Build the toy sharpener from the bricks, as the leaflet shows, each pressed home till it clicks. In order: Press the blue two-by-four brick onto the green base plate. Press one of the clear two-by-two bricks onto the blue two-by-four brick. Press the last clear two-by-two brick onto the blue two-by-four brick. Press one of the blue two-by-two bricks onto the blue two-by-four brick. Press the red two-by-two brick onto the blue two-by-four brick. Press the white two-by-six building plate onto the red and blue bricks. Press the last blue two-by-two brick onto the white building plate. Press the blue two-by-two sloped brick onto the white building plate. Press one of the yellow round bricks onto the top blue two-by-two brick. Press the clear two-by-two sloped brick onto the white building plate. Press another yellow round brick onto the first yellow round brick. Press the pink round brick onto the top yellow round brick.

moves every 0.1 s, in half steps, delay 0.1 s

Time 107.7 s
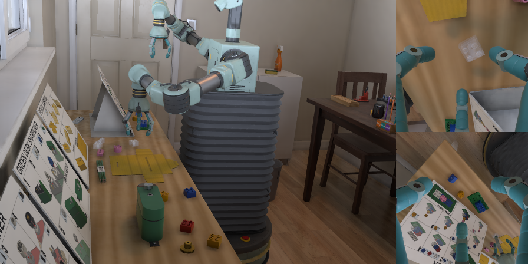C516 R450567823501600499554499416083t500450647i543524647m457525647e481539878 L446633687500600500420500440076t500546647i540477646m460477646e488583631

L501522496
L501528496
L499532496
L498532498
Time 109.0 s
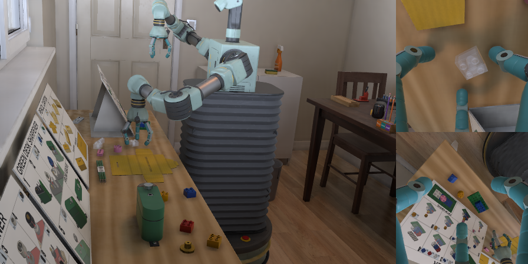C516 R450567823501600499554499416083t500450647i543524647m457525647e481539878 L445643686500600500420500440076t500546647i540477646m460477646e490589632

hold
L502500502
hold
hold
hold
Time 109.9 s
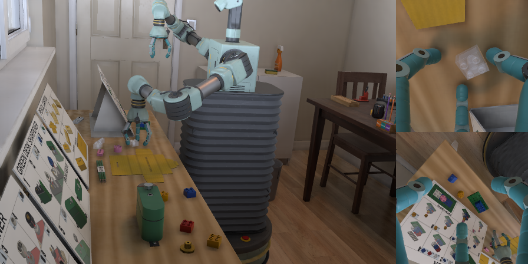C516 R450567823501600499554499416083t500450647i543524647m457525647e481539878 L445644687500600500419500441062t500542647i533481649m467481649e489589632

Li488507500m512507500
Li487507499m513507499
Li486508498m514508498
Li487507497m513507497
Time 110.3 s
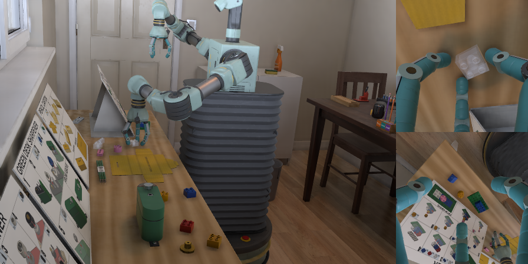C516 R450567823501600499554499416083t500450647i543524647m457525647e481539878 L445644687500600500419500441042t500541647i520489649m480489649e489589632

hold
hold
hold
hold
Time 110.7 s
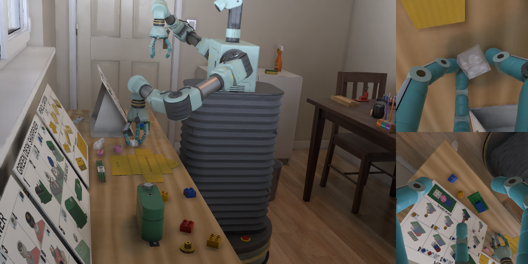C516 R450567823501600499554499416083t500450647i543524647m457525647e481539878 L445644687500600500419500441026t500541647i510494647m491494647e489589632

Lt500493500
hold
Lt500488499i499501499
Lt500485498i498503499m501502499
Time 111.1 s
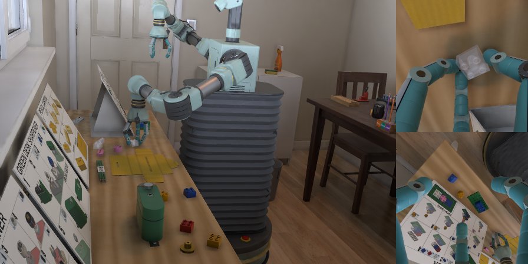C516 R450567823501600499554499416083t500450647i543524647m457525647e481539878 L445644687500600500419500441024t500538647i509493647m491494647e489589632

Lt500483497i498505499m501504499
Lt500483496i498509498m502508498
Lt500484494i497513496m502511497
Li497516495m503515496
hold
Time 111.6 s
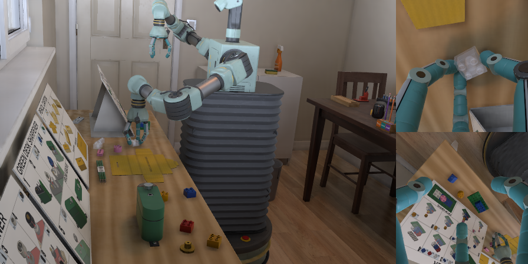C516 R450567823501600499554499416083t500450647i543524647m457525647e481539878 L445644687500600500419500441023t500534648i509492648m491492647e489589632

hold
hold
Lt500497499i497502499m502502499
Lt500491498i491505495m508506495
Lt500485496i485509491m514509491
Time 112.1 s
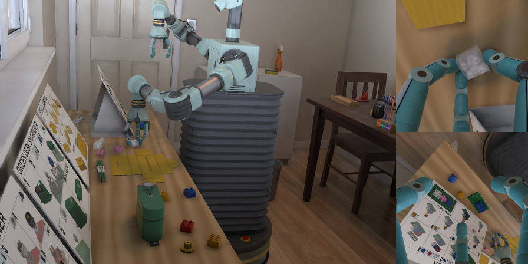C516 R450567823501600499554499416083t500450647i543524647m457525647e481539878 L445644687500600500419500441023t500537647i509494648m492494647e489589632

Lt500482494i483512488m517512488
Lt500482494i486512490m515512489
Li486511489m515511489
hold
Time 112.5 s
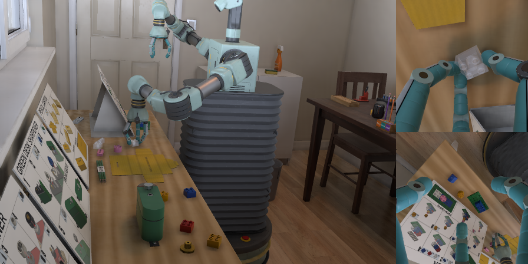C516 R450567822501600499554499416083t500450647i543524647m457525647e481539878 L445644687500600500419500441018t500536647i506494646m494494646e489589632

Lt500484495
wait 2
L502494498
L502490498
L502488498
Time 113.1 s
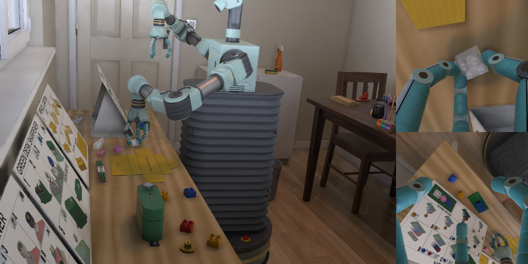C516 R450567822501600499554499416083t500450647i543524647m457525647e481539878 L445644687500600500419500441018t500536647i505494646m494494646e489589632

L502486498
hold
hold
hold
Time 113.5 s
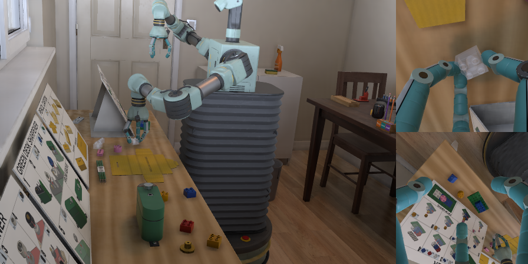C516 R450567823501600499554499416083t500450647i543524647m457525647e481539878 L445642687500600500419500441018t500536647i505494646m494494646e489588632

hold
L504486501
L505472505500502500500
L508456512500504500500
L510446524500508500500
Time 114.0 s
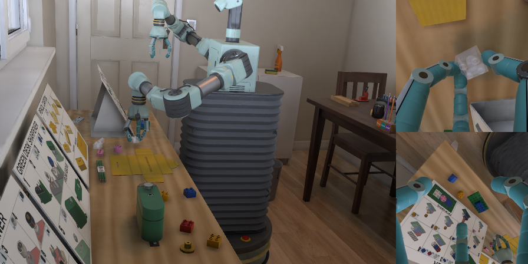C516 R450567822501600499554499416083t500450647i543524647m457525647e481539878 L446640687500600500419500441018t500536647i505494646m494494646e489587632

L517446548500516500500
L527452570500522500500
L535460592500528500500
L541466604500532500500
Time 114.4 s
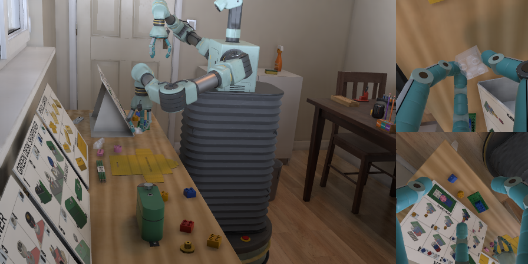C516 R450567822501600499554499416083t500450647i543524647m457525647e481539878 L448632695500600500414500449018t500536647i505494646m494494646e484583634

L540474608500534500500
L538480605500532500500e442482576
L528486607502530500500
L515488611502526500500
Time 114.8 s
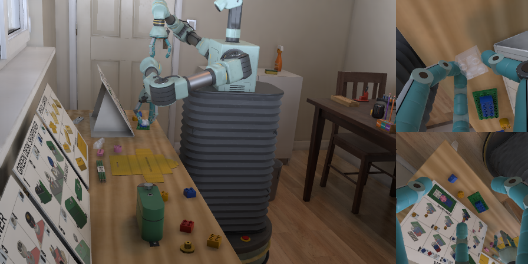C516 R450567823501600499554499416083t500450647i543524647m457525647e481539878 L454628714500600499406500466018t500536647i505494646m494494646e474580646

L500494612500522500500
L488498612500518500500
L482498613500516500500
L482498613502514500500
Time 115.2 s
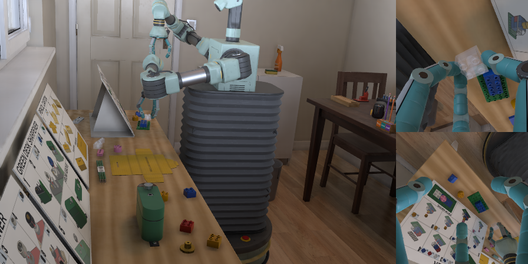C516 R450567823501600499554499416083t500450647i543524647m457525647e481539878 L454627733500600499402500478018t500536647i505494646m494494646e465578662

L484496613502514500500
L486498613502514500500
L484504611502514500500
L484510605500512500500
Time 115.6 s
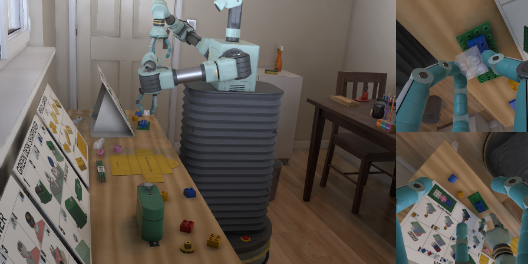C516 R450567823501600499554499416083t500450647i543524647m457525647e481539878 L451627752501600500401501487018t500536647i505494646m494494646e460577681

L486518583500510502500e494496582
L490524559502508502500
L495528534
L498526520
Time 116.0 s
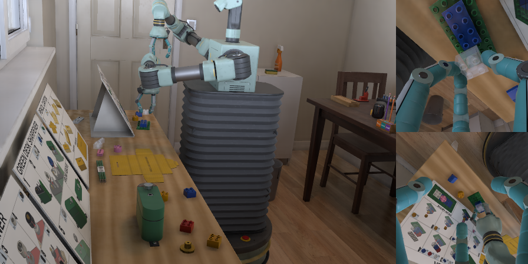C516 R450567823501600499554499416083t500450647i543524647m457525647e481539878 L448631766500600499400500492018t500536647i505494646m494494646e458576696

L500520508
hold
hold
hold
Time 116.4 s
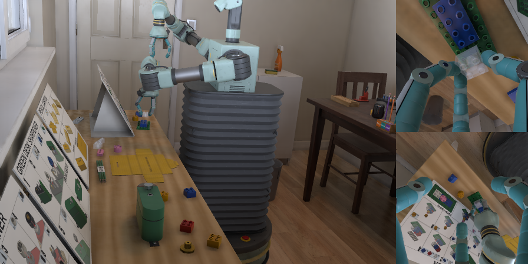C516 R450567823501600499554499416083t500450647i543524647m457525647e481539878 L448634767500600500400500493018t500536647i505494646m494494646e459579698

hold
L498498498
L496500499
L494506499
L494510501498498500500
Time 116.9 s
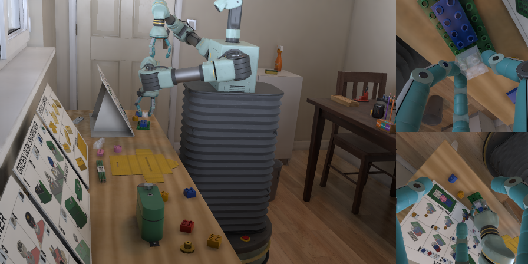C516 R450567823501600499554499416083t500450647i543524647m457525647e481539878 L447634767500600500400500493018t500536647i505494646m494494646e459579698

L496518501
L498522502
L500524500
L500520500
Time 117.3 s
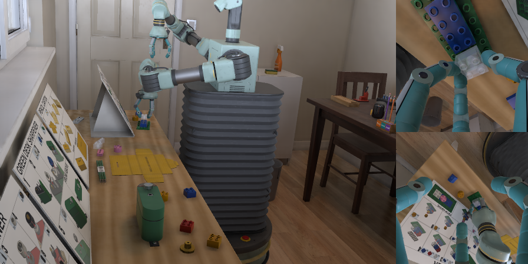C516 R450567823501600499554499416083t500450647i543524647m457525647e481539878 L446638768500600499400500492018t500536647i505494646m494494646e459580699

L502514500
L502510500
L502506498
L502502498
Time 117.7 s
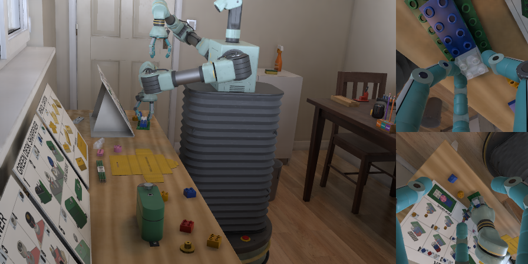C516 R450567823501600499554499416083t500450647i543524647m457525647e481539878 L446641768500600499400500492018t500536647i505494646m494494646e460582700

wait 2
L503498496
L503500496
L503502494
L503504496
